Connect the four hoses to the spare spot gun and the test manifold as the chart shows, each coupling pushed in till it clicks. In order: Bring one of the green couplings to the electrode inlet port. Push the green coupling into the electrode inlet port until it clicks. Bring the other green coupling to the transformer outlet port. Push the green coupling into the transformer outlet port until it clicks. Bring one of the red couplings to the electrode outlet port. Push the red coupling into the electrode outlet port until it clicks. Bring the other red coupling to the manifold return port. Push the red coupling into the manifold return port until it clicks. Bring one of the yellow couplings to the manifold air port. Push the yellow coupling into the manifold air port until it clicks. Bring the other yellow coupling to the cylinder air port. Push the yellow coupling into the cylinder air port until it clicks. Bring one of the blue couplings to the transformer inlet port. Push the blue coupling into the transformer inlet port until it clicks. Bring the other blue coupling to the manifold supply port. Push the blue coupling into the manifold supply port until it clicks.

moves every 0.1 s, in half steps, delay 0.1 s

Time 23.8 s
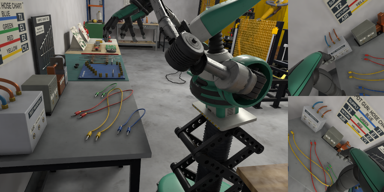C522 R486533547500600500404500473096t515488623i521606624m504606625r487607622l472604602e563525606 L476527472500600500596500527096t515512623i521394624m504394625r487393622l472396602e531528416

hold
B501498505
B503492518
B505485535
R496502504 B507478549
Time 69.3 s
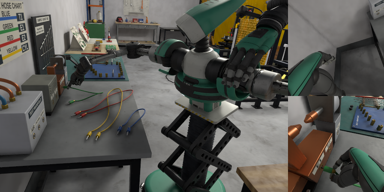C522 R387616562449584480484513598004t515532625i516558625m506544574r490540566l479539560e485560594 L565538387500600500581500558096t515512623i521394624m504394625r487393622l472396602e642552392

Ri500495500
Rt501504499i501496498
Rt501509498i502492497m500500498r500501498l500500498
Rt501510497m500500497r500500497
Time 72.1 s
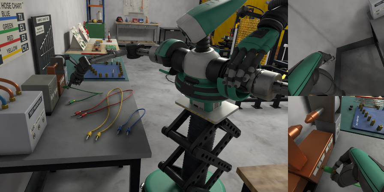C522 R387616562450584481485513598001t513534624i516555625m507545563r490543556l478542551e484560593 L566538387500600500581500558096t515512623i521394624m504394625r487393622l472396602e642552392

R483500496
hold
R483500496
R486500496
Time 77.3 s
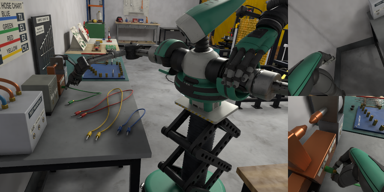C522 R384616561449584480484513598001t513534624i516556626m507544565r490541558l479541553e483561592 L565538387500600500581500558096t515512623i521394624m504394625r487393622l472396602e642552392

Rt502493501i498510500
Rt502494500i499507500r500500504
Rt501498500i500502500m500501502l500500501
Rt500501500m500500501
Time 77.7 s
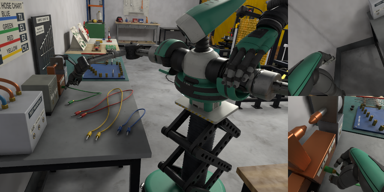C522 R384616561449584480484513598013t515527624i515566625m506543574r490540565l479539559e483561592 L565538387500600500581500558096t515512623i521394624m504394625r487393622l472396602e642552392

hold
hold
R507482502
R517464504t500499500
R522458504500498500500
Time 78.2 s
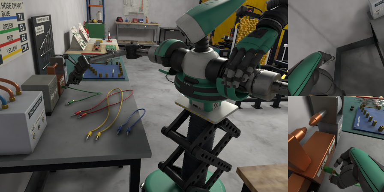C522 R385613561449584480484513598012t515528625i515566625m506543574r490540566l479539559e483560593 L565538387500600500581500558096t515512623i521394624m504394625r487393622l472396602e642552392

R523462499501494499500
R517478493504486499500
R514494485506478500500
R513502475506472500500
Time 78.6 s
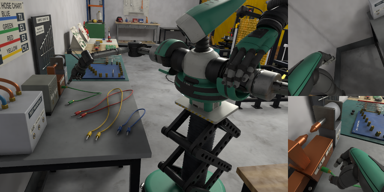C522 R390607561451584478477511597013t515527625i515566625m506543574r490540566l479539559e487558597 L565538387500600500581500558096t515512623i521394624m504394625r487393622l472396602e642552392

R515502468507472499500
R517500461507472499500
R517500456506472500500
R516500451506472500500
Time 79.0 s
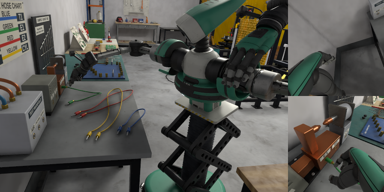C522 R393607553456586473457507590013t515527625i515566625m506543574r490540566l479539559e489557599 L565538387500600500581500558096t515512623i521394624m504394625r487393622l472396602e642552392

R516502449507472502500
R515504447507472502500
R516504449507472499500
R514504450507472499500
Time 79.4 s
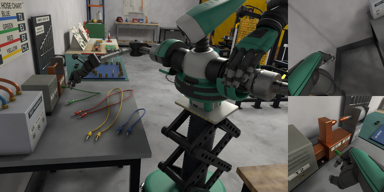C522 R397608542462587469439502579013t515527625i515566625m506543574r490540566l479539559e489557599 L565538387500600500581500558096t515512623i521394624m504394625r487393622l472396602e642552392

R514506453506472500500
R513508457506474500500
R511506464506472500500
R507508472507472502500
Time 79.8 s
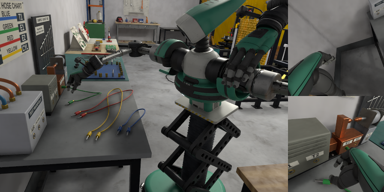C522 R400610532469589466424498565013t515527625i515566625m506543574r490540566l479539559e488558598 L565538387500600500581500558096t515512623i521394624m504394625r487393622l472396602e642552392

R504510483507474502500i500501500
R502520490504482499500
R499530499501492499500
R501534501
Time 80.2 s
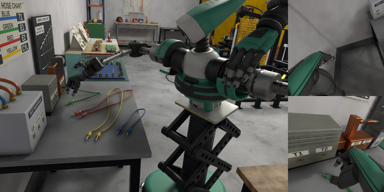C522 R401613528474590465415495552013t515527625i515567625m506543574r490540566l479539559e488558598 L565538387500600500581500558096t515512623i521394624m504394625r487393622l472396602e642552392

R503532503
R501518501
hold
hold
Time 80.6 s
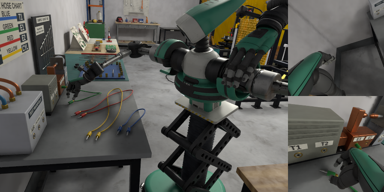C522 R401619528474590465415495552013t515527625i515567625m506543574r490540566l479539559e488559597 L565538387500600500581500558096t515512623i521394624m504394625r487393622l472396602e642552392

R500500500
R499504499500498500500
R497508497499496501500
R499510499
R500510500
R499510501
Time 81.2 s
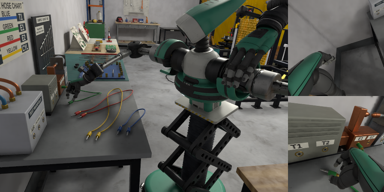C522 R401620528474590464414495550013t515527625i515567625m506543574r490540566l479539559e488559597 L565538387500600500581500558096t515512623i521394624m504394625r487393622l472396602e642552392

R499510501
R500510500
R500510500
R500508500
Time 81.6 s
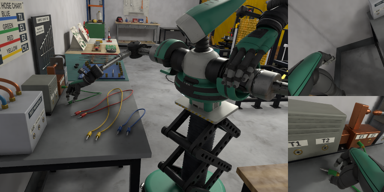C522 R401622528474590464414495550013t515527625i515567625m506543574r490540566l479539559e487560597 L565538387500600500581500558096t515512623i521394624m504394625r487393622l472396602e642552392

R500506500
R501504499
R501504499
hold
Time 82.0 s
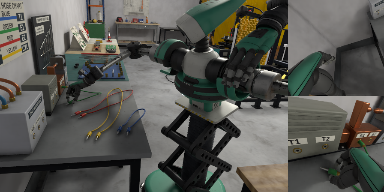C522 R400624528474590464414495550013t515527625i515567625m506543574r490540566l479539559e487560597 L565538387500600500581500558096t515512623i521394624m504394625r487393622l472396602e642552392

R500502500
R500504500
R500504500
R500506500
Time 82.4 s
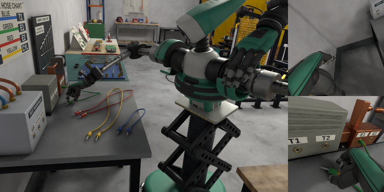C522 R401625528474590464414495550013t515527625i515567625m506543574r490540566l479539559e487560596 L565538387500600500581500558096t515512623i521394624m504394625r487393622l472396602e642552392

R500508500t499500500
R500500500
hold
Rt498499500
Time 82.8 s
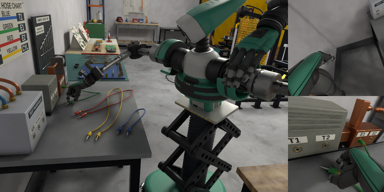C522 R401625528474590464414495550012t516528624i515567625m506543574r490540566l479539559e487560597 L565538387500600500581500558096t515512623i521394624m504394625r487393622l472396602e642552392

Rt499499500
hold
Rt499499500
hold
R500502500
R500504500t499503500i500497500
Rt500505500i500495500
R499504501
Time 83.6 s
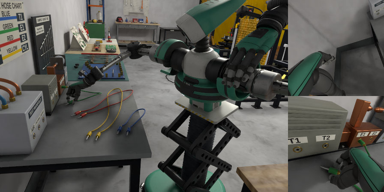C522 R401625528474590464414495550011t515528624i516565625m506543574r490540566l479539559e487560596 L565538387500600500581500558096t515512623i521394624m504394625r487393622l472396602e642552392

Rt499505500i500495500
Rt499504500i500495500
Rt499505500i501495500
Rt499503499i500497499
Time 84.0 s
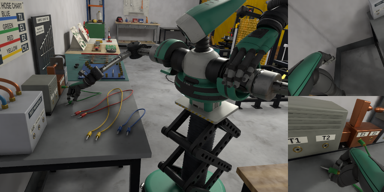C522 R401625528474590464414495550005t516532625i515560626m506543574r490540566l479539559e487560596 L565538387500600500581500558096t515512623i521394624m504394625r487393622l472396602e642552392

Rt499507498i501494498m500500498r500500499l500500499
Rt500511496i502490496m500500497r500500497l500500497
Rt500512496i502489496m500500497l501500497
Rt500513496i502489496m500500497r500500497
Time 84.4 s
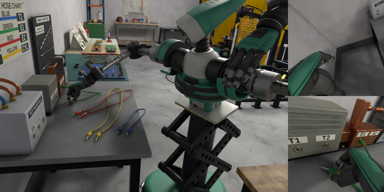C522 R401625528474590464414495550003t516533624i516559625m506544572r490540564l479539557e487560596 L565538387500600500581500558096t515512623i521394624m504394625r487393622l472396602e642552392

Rm500500497r500500497l501501498
Rm500500497l500500498
Rt500515495i501486495m500500497r500500497l500500498
R500496500t500520493i502482493m500500497l500500498
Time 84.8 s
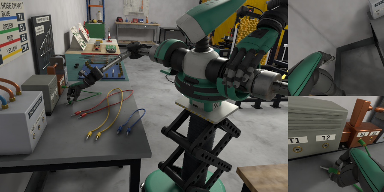C522 R401625528474590464414495550003t517533624i517559625m506544569r490540561l479539555e487560596 L565538387500600500581500558096t515512623i521394624m504394625r487393622l472396602e642552392

R500490500t501521493i503481493m500500497r500501497l500501498
R500482500t501517494i503484494m500500497l500501498
R500478500t501511497i502489497m500500497r500501498
R500472500t501509497i502491497m500501498l500501499
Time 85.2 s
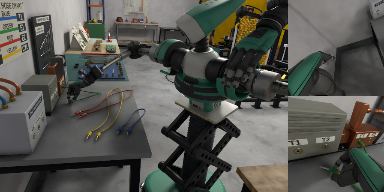C522 R401623528474590464414495550003t516534624i516559625m506544565r490541557l479540552e487560597 L565538387500600500581500558096t515512623i521394624m504394625r487393622l472396602e642552392

R500468503500502500500m500501498r500501499l500501499
R501476501499512499500i501490497
R501488499495520497500r499501499
R500494497495524497500t501510497r499501499
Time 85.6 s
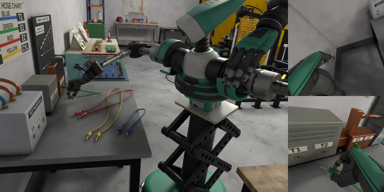C522 R401617528473590465417496555004t516533624i516559626m506545563r490542556l479541551e488559597 L565538387500600500581500558096t515512623i521394624m504394625r487393622l472396602e642552392

R499494499495526497500t501509498
R500496497495526497500
R500496497496526496500r500501500
R499496496495524494500
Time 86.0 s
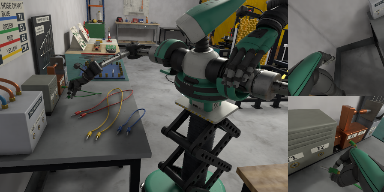C522 R401616528468589466429501570004t516533624i516559626m506545562r490542556l478541551e485561594 L565538387500600500581500558096t515512623i521394624m504394625r487393622l472396602e642552392

R497498497493524495500
R497498497495526497500
R496498496495526497500
R496498496496526496500
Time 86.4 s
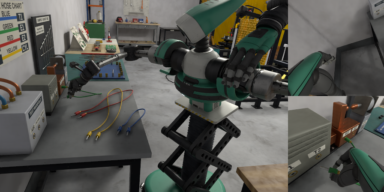C522 R400616527466588468441506581004t516533625i516559626m506545562r490543556l478542551e481563591 L565538387500600500581500558096t515512623i521394624m504394625r487393622l472396602e642552392

R498498494496526496500
R498498494495526497500
R498498494495526497500
R498498494496526496500
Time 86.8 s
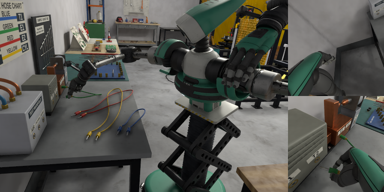C522 R399615526462588473461511591004t515533625i516559626m506545562r490543556l478542551e478565585 L565538387500600500581500558096t515512623i521394624m504394625r487393622l472396602e642552392

R496500493496524496500t503510497i501491497
R495500494495522497500
R495498494496520498500e486500478
R498498494497516497500
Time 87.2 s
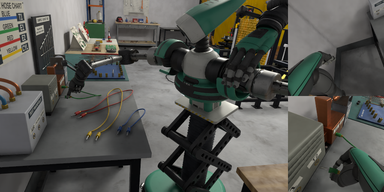C522 R398616525460588476476515596004t515533624i516559626m506545562r490543556l478542551e474568580 L565538387500600500581500558096t515512623i521394624m504394625r487393622l472396602e642552392

R499500496499512499500
hold
hold
hold
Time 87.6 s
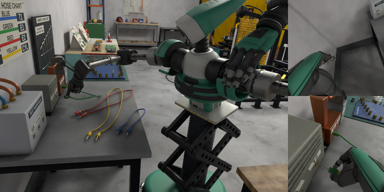C522 R397615524459588478485517597004t516533624i516560626m506545562r490543556l478542551e473567577 L565538387500600500581500558096t515512623i521394624m504394625r487393622l472396602e641552392

R501498499499500499500
hold
R500500500
hold
hold
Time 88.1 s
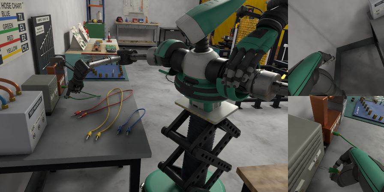C522 R398615524459589478485517597004t516533624i516560626m506545562r490543556l478542551e473567577 L565538387500600500581500558096t515512623i521394624m504394625r487393622l472396602e641552392

hold
hold
hold
hold
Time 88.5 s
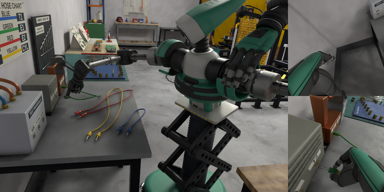C522 R398616524459589478485517597004t516533624i516560626m506545562r490543556l478542551e473568577 L565538387500600500581500558096t515512623i521394624m504394625r487393622l472396602e641552392

hold
hold
hold
hold
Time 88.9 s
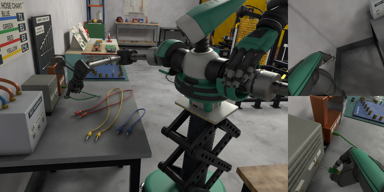C522 R398616524459589478485517597004t516533624i516560626m506545562r490543556l478542551e473568577 L565538387500600500581500558096t515512623i521394624m504394625r487393622l472396602e641552392

hold
hold
hold
hold
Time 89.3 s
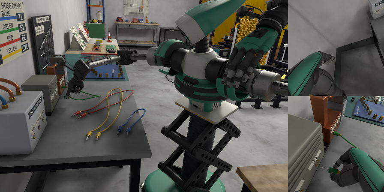C522 R398616524459589478485517597004t516533624i516560626m506545562r490543556l478542551e473568577 L565538387500600500581500558096t515512623i521394624m504394625r487393622l472396602e641552392

hold
hold
hold
hold
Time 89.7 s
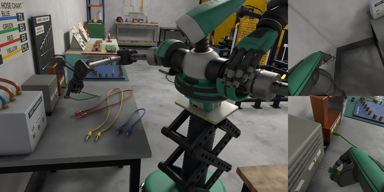C522 R398616524459589478485517597004t516533624i516560626m506545562r490543556l478542551e473568577 L565538387500600500581500558096t515512623i521394624m504394625r487393622l472396602e641552392

hold
hold
hold
hold
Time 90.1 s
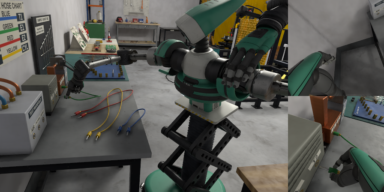C522 R398616524459589478485517597004t516533624i516560626m506545562r490543556l478542551e473568577 L565538387500600500581500558096t515512623i521394624m504394625r487393622l472396602e641552392

hold
hold
hold
hold
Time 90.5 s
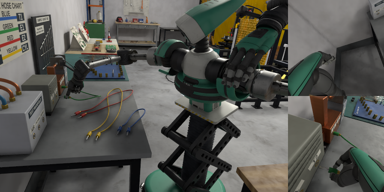C522 R398616524459589478485517597004t516533624i516559626m506545562r490543556l478542551e473568577 L565538387500600500581500558096t515512623i521394624m504394625r487393622l472396602e641552392

hold
hold
Rt503509498
hold
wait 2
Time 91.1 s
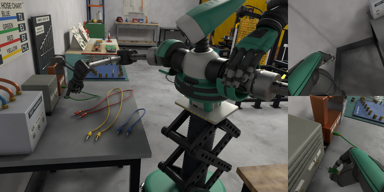C522 R398616524459589478485517597004t517533625i516559626m506545562r490543556l478542551e473568577 L565538387500600500581500558096t515512623i521394624m504394625r487393622l472396602e641552392

hold
hold
hold
hold
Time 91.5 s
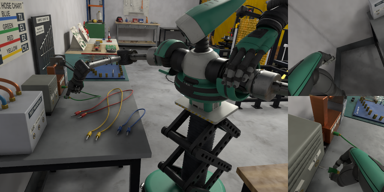C522 R398616524459589478485517597004t517533625i516559626m506545562r490543556l478542551e473568577 L565538387500600500581500558096t515512623i521394624m504394625r487393622l472396602e641552392

hold
hold
hold
hold
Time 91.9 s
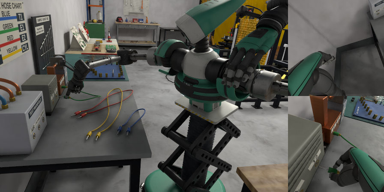C522 R398616524459589478485517597004t517533625i516559626m506545562r490543556l478542551e473568577 L565538387500600500581500558096t515512623i521394624m504394625r487393622l472396602e641552392

hold
hold
Rt501509497
hold
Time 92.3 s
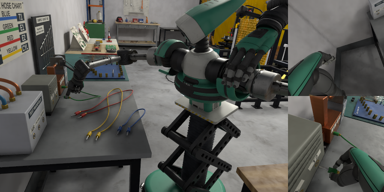C522 R398616524459589478485517597004t517533625i516559626m506545562r490543556l478542551e473568577 L565538387500600500581500558096t515512623i521394624m504394625r487393622l472396602e641552392

hold
hold
hold
hold
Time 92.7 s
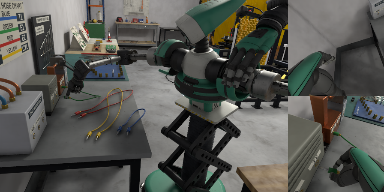C522 R398616524459589478485517597004t517533624i516559626m506545562r490543556l478542551e473568577 L565538387500600500581500558096t515512623i521394624m504394625r487393622l472396602e641552392

hold
hold
hold
hold
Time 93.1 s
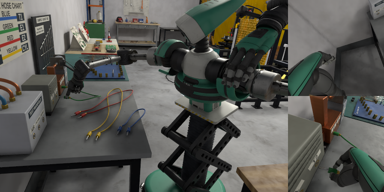C522 R398616524459589478485517597004t517533624i516559626m506545562r490543556l478542551e473568577 L565538387500600500581500558096t515512623i521394624m504394625r487393622l472396602e641552392

hold
hold
R499496501502504496500
R496494501502508490500t501512497i502488496
